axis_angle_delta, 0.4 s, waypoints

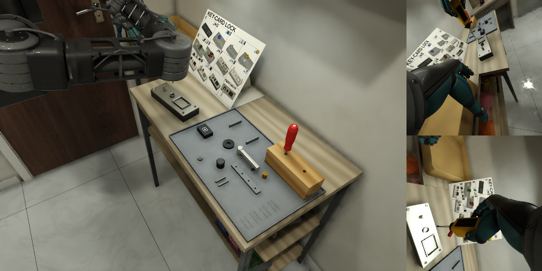R 505 54 271, 29 -42 -86, 80 60 -3, 36, tips 17 20 124, 22 71 125, 4 71 125, -12 70 121. L 453 394 150, 0 0 -100, -42 91 0, 96, tips 15 12 123, 21 -106 124, 4 -106 125, -13 -107 122. Base. Camera 93 -871 783, 37 60 -71, 85 -53 -1

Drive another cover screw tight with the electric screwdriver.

right position: -2.0 8.5 -2.6; rotation: -0.04 -0.03 -1.00 7.2; gripper: 2.1; thumb: -0.2 3.5 -1.2; index: -0.1 -2.1 -0.6; middle: 0.0 -0.9 -0.3; ring: 0.0 -0.4 -0.1
left position: 0.0 0.0 0.0; rotation: -0.47 -0.86 -0.19 0.4; thumb: 0.0 0.0 0.0
base: 0.1 0.0 0.0
